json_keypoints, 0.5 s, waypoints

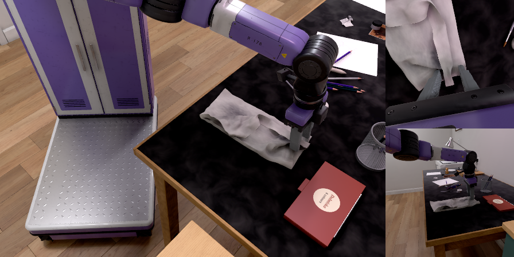R 415 696 772, 2 14 -99, -70 71 8, 42. Camera 920 382 1436, -64 4 -77, 5 100 1
{"arm": {"points": [411.9, 679.1, 891.2, 436.5, 674.2, 769.9, 393.1, 718.2, 775.1]}}

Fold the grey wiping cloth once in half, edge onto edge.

{"arm": {"points": [387.2, 693.8, 901.1, 412.2, 698.4, 779.8, 368.8, 741.8, 788.3]}}
